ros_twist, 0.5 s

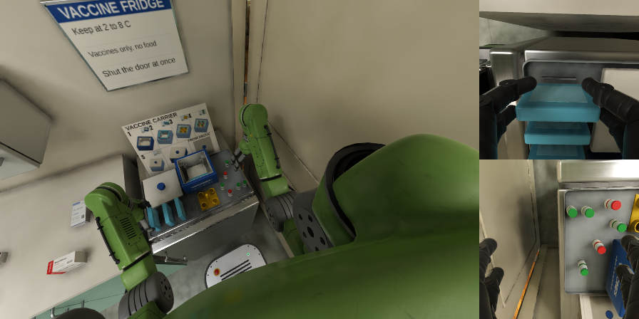R 445 -249 1055, 0 0 -100, 0 100 0, 126, tips 18 -74 147, 18 74 147, -18 74 147, -18 -74 147. L 430 255 943, 0 0 -100, 100 0 0, 47, tips 18 31 147, 18 -32 147, -18 -54 147, -18 53 147. Base. Camera 97 -31 1660, 50 -25 -83, -44 -90 0

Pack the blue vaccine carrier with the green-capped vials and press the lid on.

right_twist: {linear: {x: 0.000, y: 0.000, z: 0.000}, angular: {x: 0.00, y: 0.00, z: 0.00}}
right_gripper: {position: 0.126}
right_thumb: {thumb_x: 0.000, thumb_y: 0.000, thumb_z: 0.000}
right_index: {index_x: 0.000, index_y: 0.000, index_z: 0.000}
right_middle: {middle_x: 0.000, middle_y: 0.000, middle_z: 0.000}
right_ring: {ring_x: 0.000, ring_y: 0.000, ring_z: 0.000}
left_twist: {linear: {x: 0.064, y: -0.125, z: 0.169}, angular: {x: 0.00, y: 0.00, z: 0.00}}
left_gripper: {position: 0.046}
left_thumb: {thumb_x: 0.000, thumb_y: 0.000, thumb_z: 0.000}
left_index: {index_x: 0.000, index_y: 0.000, index_z: 0.000}
left_middle: {middle_x: 0.000, middle_y: 0.000, middle_z: 0.000}
left_ring: {ring_x: 0.000, ring_y: 0.000, ring_z: 0.000}
cmd_vel: {linear: {x: 0.000, y: 0.000}, angular: {z: 0.000}}
